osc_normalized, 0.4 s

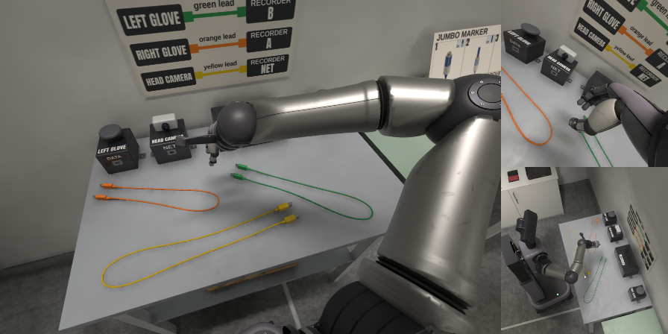R 499 -120 167, 9 26 -96, 95 -32 0, 25, tips 13 20 104, 20 57 105, 5 58 105, -9 34 56. Base. Head -26 50. Camera 120 -36 569, 58 -29 -76, -44 -90 0

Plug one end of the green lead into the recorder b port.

[0.122, -0.470, -0.351, 0.147, -0.082, -0.408, 0.45, -0.006, -0.025, 0.008, 0.000, 0.024, 0.007, 0.000, 0.010, 0.007, 0.001, 0.000, 0.006, 0.000, 0.000, 0.000, 0.000, 0.000]
